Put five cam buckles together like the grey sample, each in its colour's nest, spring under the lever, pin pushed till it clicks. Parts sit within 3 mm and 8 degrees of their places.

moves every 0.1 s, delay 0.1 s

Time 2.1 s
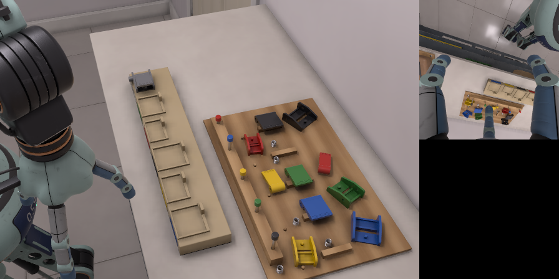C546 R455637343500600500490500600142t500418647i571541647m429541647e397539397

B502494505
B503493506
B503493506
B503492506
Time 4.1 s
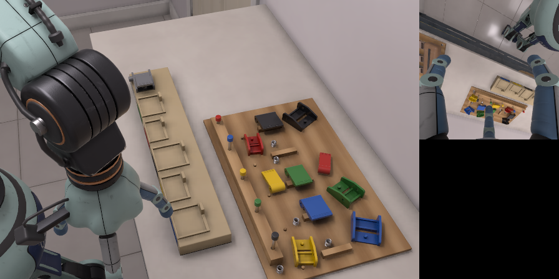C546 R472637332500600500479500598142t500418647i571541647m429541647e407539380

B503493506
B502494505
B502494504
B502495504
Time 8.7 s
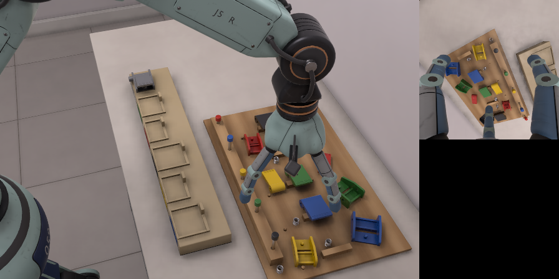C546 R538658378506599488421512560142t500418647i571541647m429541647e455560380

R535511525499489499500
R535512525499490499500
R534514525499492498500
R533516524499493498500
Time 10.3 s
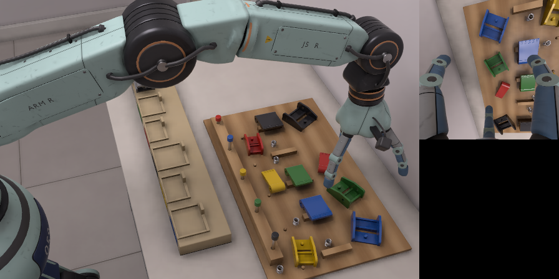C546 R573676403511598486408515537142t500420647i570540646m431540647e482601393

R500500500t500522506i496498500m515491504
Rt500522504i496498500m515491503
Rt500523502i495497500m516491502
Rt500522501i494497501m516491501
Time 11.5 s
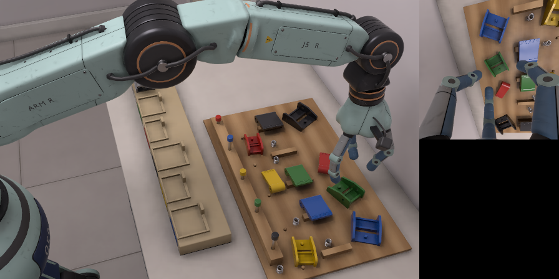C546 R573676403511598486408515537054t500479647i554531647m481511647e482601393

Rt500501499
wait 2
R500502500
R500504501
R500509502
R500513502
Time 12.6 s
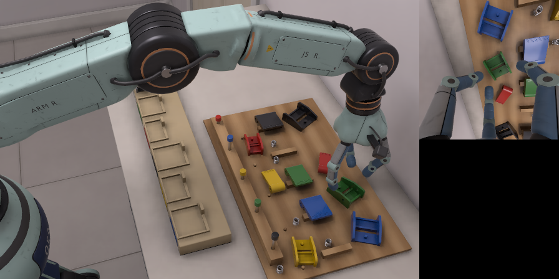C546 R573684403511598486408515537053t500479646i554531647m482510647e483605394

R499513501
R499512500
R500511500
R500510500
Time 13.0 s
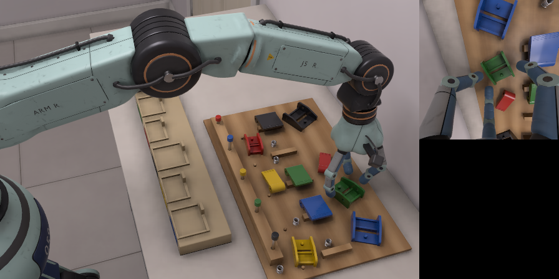C546 R573690404511598486408515536053t500479646i554531647m482510647e484607394

R500507500
R500504500
R500502500
Rm500501500
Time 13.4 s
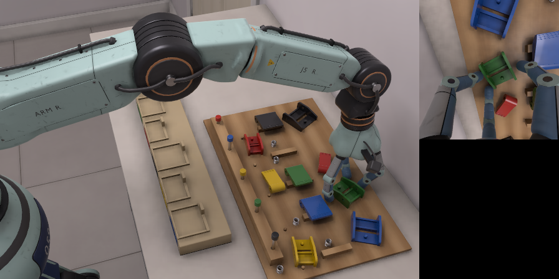C546 R573692404511598486408516536053t500479646i554531647m482510646e484608394

Rm499501501
hold
Rt500507500i493496499
Rt500510501i485491501m506497501
Rt500509500i486492500
Ri489494500
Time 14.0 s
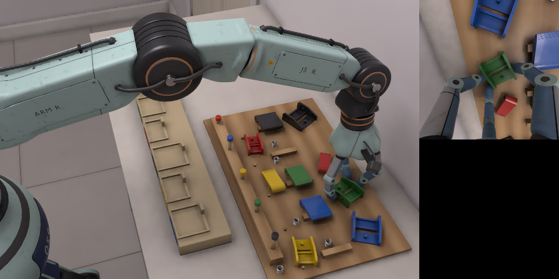C546 R573692404511598486408515536038t500487648i544526647m486508647e484608394

Rt500507498i486491498m503499500
Rt500509497
Rt500511496
Rt500513495
Rt500513494i487490499m501500500
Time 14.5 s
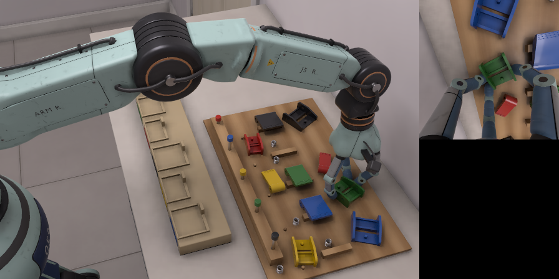C546 R573692404511598486408516536034t500491647i544527647m488507647e484608394

Rt500511494i487488499m501500501
hold
hold
Rt500494502
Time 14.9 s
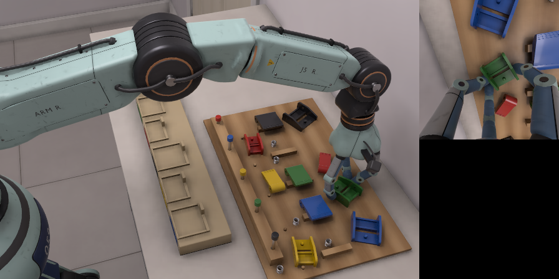C546 R573692404511598486408515536033t500494645i546528647m489506648e484608394

Rt500490503
Rt500489503
Rt500496501i487492499m500502501
Rt500503499i488494499m501504501
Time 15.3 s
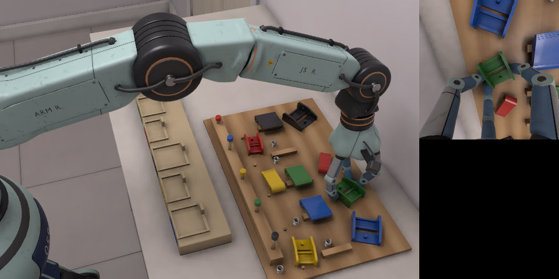C546 R572692404511598486408515536037t500482649i543523648m488504648e484608394

R501500500t500511496i488495499
R501499500
R500496500
R500491500t500507498
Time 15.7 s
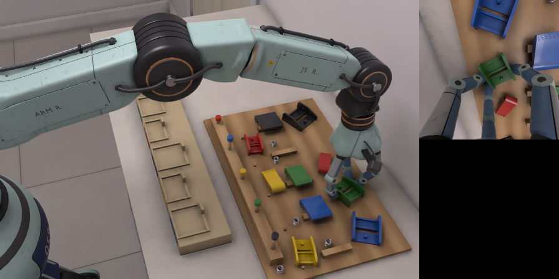C546 R573691404511598486408515536036t500487648i543526648m488506649e484608394

R499485501500501500500t500509497m503500500
R497482502500503500500t500511496m504498500
R494480504500506500500t500513494i488491499m505497499
R489478505500510500500t500513493i488490499m504497499
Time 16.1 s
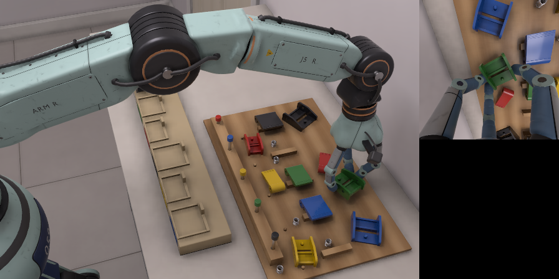C546 R571684404510598485410515541033t500491647i544528648m490505649e482603395

R485475507500514500500t500512493i487490499m504499500
R482474508500516500500
R480475509500518501500
R481479509500518501500
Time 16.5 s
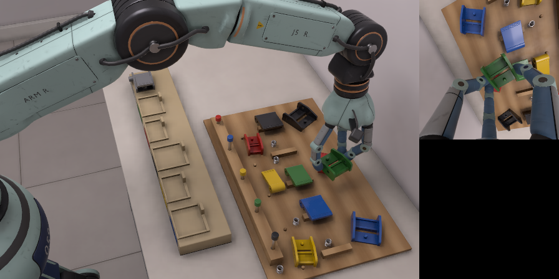C546 R564673408507598483422516561031t500494645i546529648m492505650e478592396

R481483509500518500500
R481488509500518500500
R480493509500518501500
R479497510500518501500
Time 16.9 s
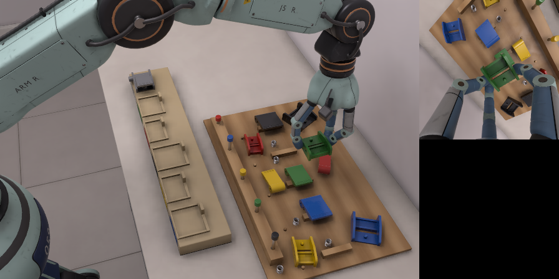C546 R555668412502598482442516580030t500494645i546529648m492505650e473585398

R479499510500519501500
R480500509500519501500
R481500509500518500500
R481500509500518500500
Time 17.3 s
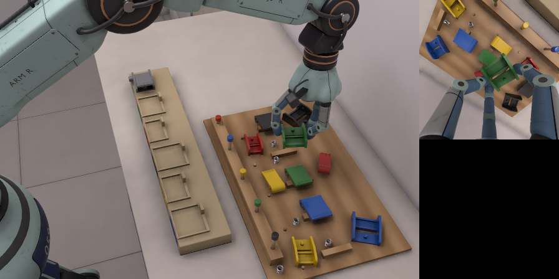C546 R546668416497598482466516593030t500494645i546529648m492505650e470580399

R480500508500518501500
R480500508500518501500
R480499509500518500500
R480499510500518500500
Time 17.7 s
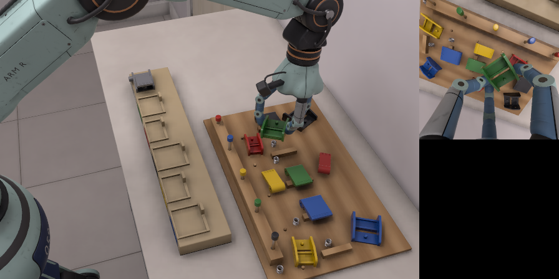C546 R537668420493598484493516599030t500494645i546529648m492505650e466576400

R480500510500518501500
R480500509500518501500
R480500508500518500500
R481499507500518500500
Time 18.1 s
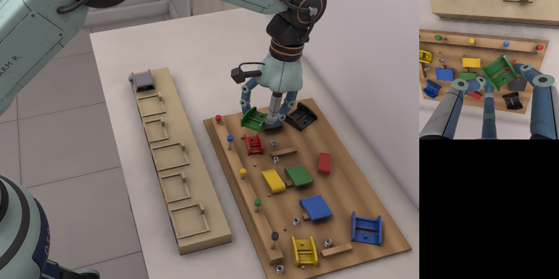C546 R528668424488598486520516597030t500494645i546529648m492505650e462571401

R480500507500518501500
R480500509500518500500
R480500509500518500500
R480500509501518500500
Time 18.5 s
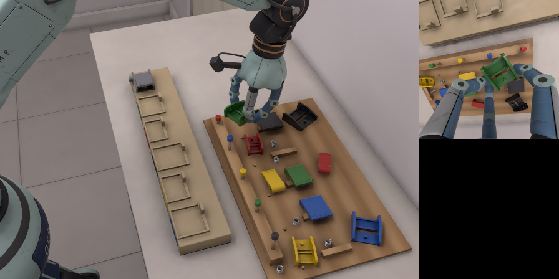C546 R519668427485598490546516587030t500494645i546529648m492505650e458567401

R480500509501518501500
R480499508500518501500
R480500509500519500500
R481500509500518500500
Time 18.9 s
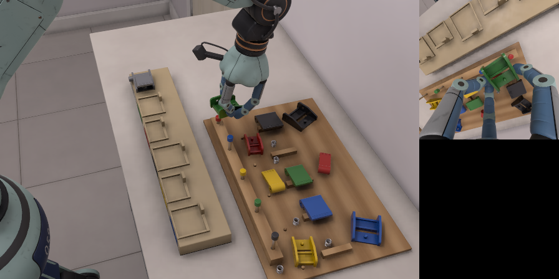C546 R511668431483598495568516571030t500494645i546529648m492505650e453563401

R480500509500518501500
R480500509500518500500
R480500509500518500500
R480499510501518500500
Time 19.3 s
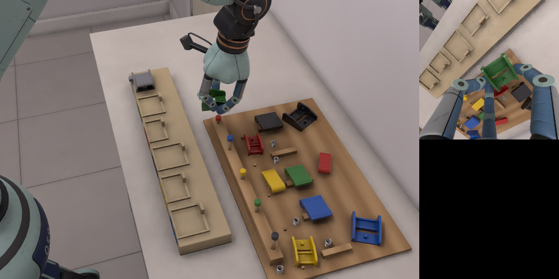C546 R502668435482598499585516550030t500494645i546529648m492505650e449559400

R479499510501518501500
R479499509500518501500
R480500508500518500500
R480500509500519500500
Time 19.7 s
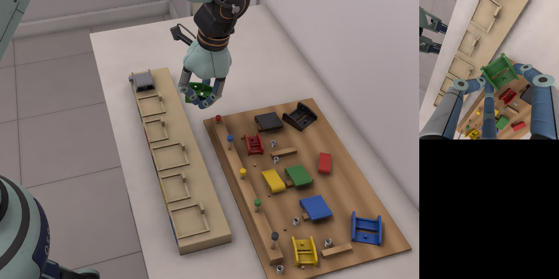C546 R493668439483598504596516525030t500494645i546529648m492505650e443555399

R480500509500519500500
R481500510500518500500
R481500510501518500500
R480500509501518500500
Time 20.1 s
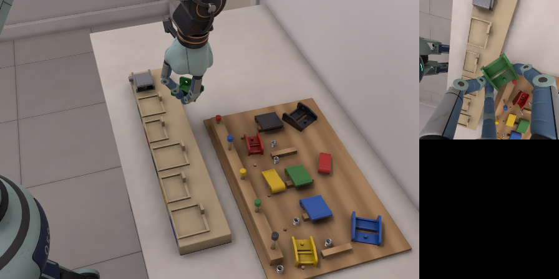C546 R484668444485598509599515497030t500494645i546529648m492505650e438552399

R479500509500518501500
R479501509500518501500
R480503508500518500500
R479505508500518500500
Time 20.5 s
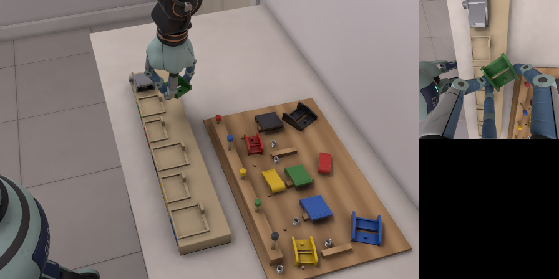C546 R474669448488598513593515467030t500494645i546529648m492505650e433549398

R479508507500518500500
R479510508501518500500
R480511509501518500500
R482512508500516500500
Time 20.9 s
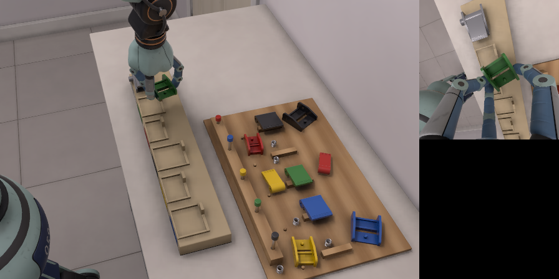C546 R466673451492598516583516446030t500494645i546529648m492505650e430548398

R485513507500514500500
R490513504500509500500
R494512502500505500500
R498509501
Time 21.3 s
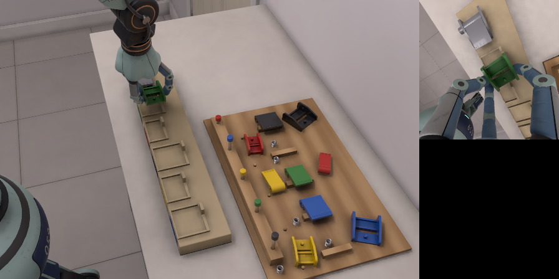C546 R462678453495598516574515434030t500494645i546529648m492505650e430549401

R499505500
R500502500
hold
hold
hold
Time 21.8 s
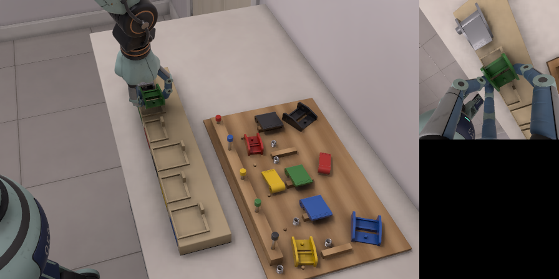C546 R461680453494598517574515434030t500494645i546529648m492505650e431549402

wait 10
R499500500501501500500
R498501501501502499500
R498501501501502498500
R497502502501503497500
R496502502501504497500
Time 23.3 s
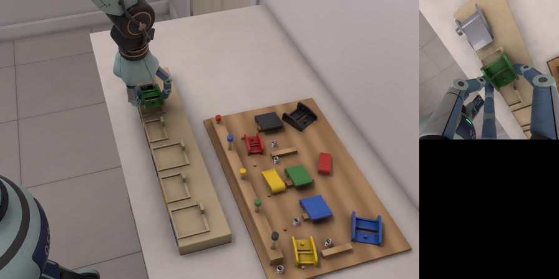C546 R461680454497598518572515432030t500494645i546529648m492505650e430549402

R495503502501505497500
R496504503502504497500
R497505503502503497500
R499506501
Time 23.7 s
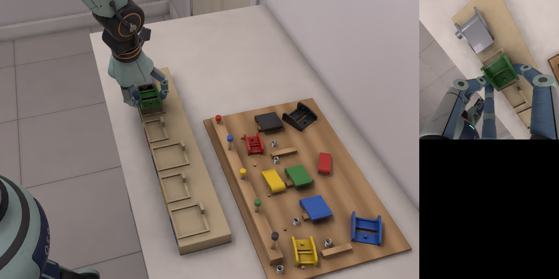C546 R459682455503598520568513428030t500494645i546529648m492505650e429549402

R500506500500501499500
R500506500
R500505500
R500504500
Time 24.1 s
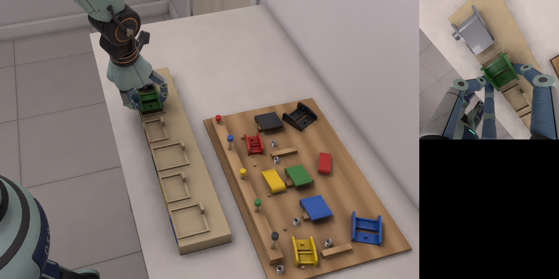C546 R459684455504598521567512427030t500494645i546529648m492505650e430550404

R500503500
hold
hold
hold
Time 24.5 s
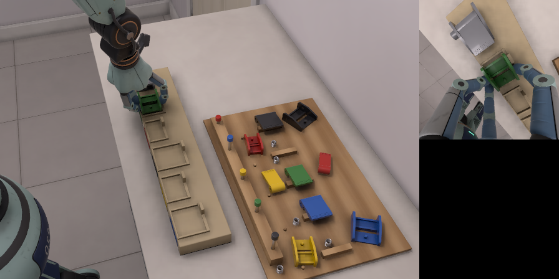C546 R459685455504598521567512427030t500494645i546529648m492505650e430550405

R501500501
R502500501
hold
R501501500t500493503
R501502500t500489505
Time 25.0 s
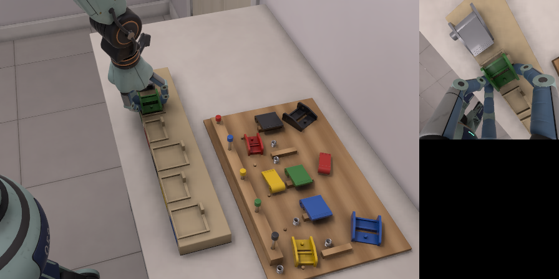C546 R459686455504598520567512427031t500492646i545529648m491504650e431551405

R501503500t500487505m504500499
R500503500t500493502i488492499m505502499
R499503500t500501499i489494499m506504500
Rt500509496m505505500
